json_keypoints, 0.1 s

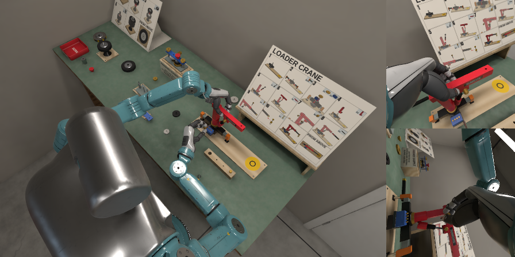R 474 90 171, 92 -4 -38, 29 71 64, 4, tips 16 36 124, 24 52 126, 6 57 126. L 582 78 202, -4 -42 -91, -100 2 3, 15, tips 15 -31 124, 24 -61 125, 7 -61 126. Base. Camera 78 -275 1043, 35 39 -85, 74 -68 0
{"right": {"points": [363.4, 95.2, 216.0, 470.9, 81.7, 163.0, 477.9, 98.6, 178.1], "thumb": [15.7, 35.9, 124.5], "index": [23.7, 52.4, 125.6], "middle": [6.1, 56.9, 125.8]}, "left": {"points": [586.2, 128.4, 310.7, 564.2, 78.1, 202.6, 599.4, 77.5, 201.5], "thumb": [15.4, -30.8, 124.1], "index": [24.3, -61.1, 125.4], "middle": [6.7, -61.2, 125.5]}, "base": [0.0, 0.0, 0.000]}

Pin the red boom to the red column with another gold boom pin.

{"right": {"points": [369.8, 103.1, 206.6, 485.1, 92.9, 173.4, 488.5, 107.3, 186.9], "thumb": [15.5, 41.7, 122.4], "index": [23.8, 50.1, 124.8], "middle": [6.0, 52.8, 123.9]}, "left": {"points": [586.2, 128.6, 311.0, 571.8, 78.1, 202.6, 591.9, 77.8, 202.0], "thumb": [16.4, -43.9, 120.1], "index": [23.1, -54.5, 123.5], "middle": [5.8, -54.3, 122.6]}, "base": [0.0, 0.2, 0.000]}
